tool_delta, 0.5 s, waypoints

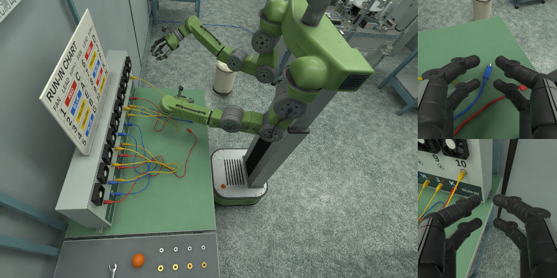R -218 723 1044, -76 56 -33, -40 1 92, 15, tips 18 -16 147, 18 15 147, -18 16 146, -18 -16 147. L -31 883 853, 32 61 72, 94 -8 -34, 19, tips 18 17 147, 18 -18 147, -18 -18 147, -18 17 146. Base. Camera 941, 9 82 56, 99 -11 0

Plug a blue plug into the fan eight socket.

R500500500500500500501t500500500i500500500m500500500r500500500 L491501496496519514499t500500500i500500500m500501500r500500500 B500500500
